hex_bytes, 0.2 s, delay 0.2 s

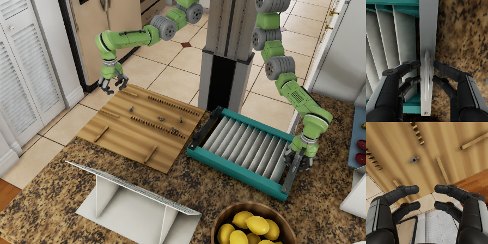R -286 939 1100, 0 100 0, -78 0 -63, 27, tips 18 -21 130, 18 22 131, -18 22 131, -18 -21 131. L 484 990 738, 1 100 1, 87 0 -50, 22, tips 18 19 145, 18 -19 145, -18 -19 146, -18 19 146. Base. Camera 1053, 2 72 69, 100 -3 0

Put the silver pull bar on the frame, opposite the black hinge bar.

800800800800800800C9F8008008008008008008008008008008008007F57E9808800800800F26800800800800800800800800800800800800800800800
